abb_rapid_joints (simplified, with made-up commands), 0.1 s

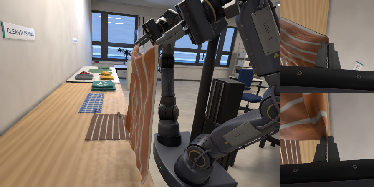R joints -48 3 26 62 -48 93 134, 323 -42 1336, 76 25 -60, 62 0 79, 3. L joints -57 -17 -7 60 -39 97 -75, 319 275 1337, 77 -21 -60, 62 1 79, 2. Torso joints 377. Base. Camera 461 694 1318, -21 -94 -28, -98 20 7
T_ROB_R: MoveAbsJ [-47.6,2.9,26.4,61.6,-47.7,93.3,134.1], v10, fine, tool0;
T_ROB_R: g_MoveTo 2.5;
T_ROB_L: MoveAbsJ [-56.9,-17.3,-6.6,60.0,-39.1,97.1,-74.6], v10, fine, tool0;
T_ROB_L: g_MoveTo 1.9;
Set_torso [376.8];
Set_base [0.0,0.0,0.0];

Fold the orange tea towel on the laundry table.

T_ROB_R: MoveAbsJ [-47.2,1.5,26.1,64.6,-46.9,91.9,135.2], v150, fine, tool0;
T_ROB_R: g_MoveTo 0.0;
T_ROB_L: MoveAbsJ [-56.8,-18.4,-6.1,61.8,-39.3,96.7,-73.9], v80, fine, tool0;
T_ROB_L: g_MoveTo 0.4;
Set_base [-0.1,0.2,0.0];
